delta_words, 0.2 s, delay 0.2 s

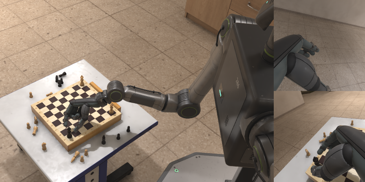R -184 1187 981, -36 70 -61, -86 0 51, 20, tips 17 29 148, 18 82 149, 8 52 88, -11 48 79, -25 46 71. L -35 1018 276, -49 63 60, 71 -11 70, 114, tips 18 13 147, 25 -124 148, 5 -124 149, -15 -125 145, -33 -123 122. Camera 1699, 6 70 72, 100 -9 0

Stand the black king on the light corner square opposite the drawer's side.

R right 52 up 72 away 16 tipaway 0 close 1t500499500i499500500m500500500r500500500l500500500 L right 0 tipaway 0
